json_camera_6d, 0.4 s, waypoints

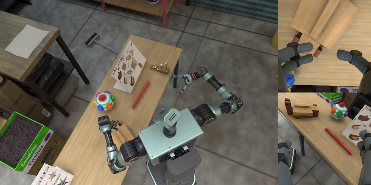R 282 -54 1683, -81 41 42, -36 -91 20, 126, tips 0 -75 146, 12 74 147, -12 74 147. L -216 309 1721, 14 46 88, -43 83 -36, 40, tips 0 30 129, 12 -28 131, -12 -28 130. Base. Camera 1845, -11 -45 -88
{"right": {"position": [0.282, -0.054, 1.683], "rotation": [-0.466, -0.014, -0.884, -0.359, -0.911, 0.204], "gripper": 0.126, "thumb": [0.000, -0.075, 0.146], "index": [0.012, 0.074, 0.147], "middle": [-0.012, 0.074, 0.147]}, "left": {"position": [-0.216, 0.309, 1.721], "rotation": [0.894, 0.326, -0.308, -0.428, 0.827, -0.365], "gripper": 0.040, "thumb": [0.000, 0.030, 0.129], "index": [0.012, -0.028, 0.131], "middle": [-0.012, -0.028, 0.130]}, "base": [0.000, 0.000, 0.000]}

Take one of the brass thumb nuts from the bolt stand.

{"right": {"position": [0.289, -0.057, 1.685], "rotation": [-0.467, -0.017, -0.884, -0.359, -0.910, 0.207], "gripper": 0.126, "thumb": [0.000, -0.075, 0.146], "index": [0.012, 0.074, 0.147], "middle": [-0.012, 0.074, 0.147]}, "left": {"position": [-0.211, 0.305, 1.720], "rotation": [0.894, 0.328, -0.305, -0.428, 0.825, -0.369], "gripper": 0.042, "thumb": [0.000, 0.031, 0.130], "index": [0.012, -0.029, 0.130], "middle": [-0.012, -0.028, 0.130]}, "base": [0.001, -0.062, 0.000]}
